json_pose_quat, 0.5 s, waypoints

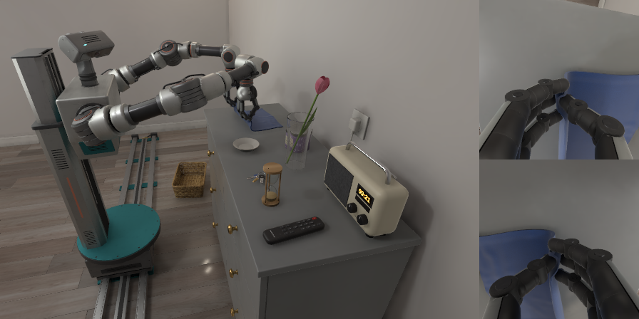R 692 -152 892, 5 1 -100, -100 -1 -5, 3, tips 0 -13 144, 23 -4 144, 0 8 146, -23 0 145. L 686 65 890, 5 0 -100, 100 1 5, 3, tips 0 10 145, 23 2 144, 0 -11 147, -23 0 146. Base. Camera 303 -1292 1375, 25 82 -51, 96 -29 0
{"right": {"position": [0.692, -0.152, 0.892], "rotation": [0.021, -0.710, 0.703, -0.016], "gripper": 0.003, "thumb": [0.000, -0.013, 0.144], "index": [0.023, -0.004, 0.144], "middle": [0.000, 0.008, 0.146], "ring": [-0.023, 0.000, 0.145]}, "left": {"position": [0.686, 0.065, 0.890], "rotation": [0.017, 0.705, 0.709, 0.017], "gripper": 0.003, "thumb": [0.000, 0.010, 0.145], "index": [0.023, 0.002, 0.144], "middle": [0.000, -0.011, 0.147], "ring": [-0.023, 0.000, 0.146]}, "base": [0.000, 0.000, 0.000]}

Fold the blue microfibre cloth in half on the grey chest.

{"right": {"position": [0.766, -0.158, 0.888], "rotation": [0.070, -0.705, 0.702, -0.067], "gripper": 0.000, "thumb": [0.000, 0.001, 0.138], "index": [0.023, -0.004, 0.143], "middle": [0.000, -0.002, 0.143], "ring": [-0.023, -0.005, 0.143]}, "left": {"position": [0.755, 0.062, 0.884], "rotation": [0.071, 0.702, 0.706, 0.070], "gripper": 0.000, "thumb": [0.000, -0.005, 0.138], "index": [0.023, 0.004, 0.143], "middle": [0.000, 0.000, 0.143], "ring": [-0.023, 0.005, 0.143]}}
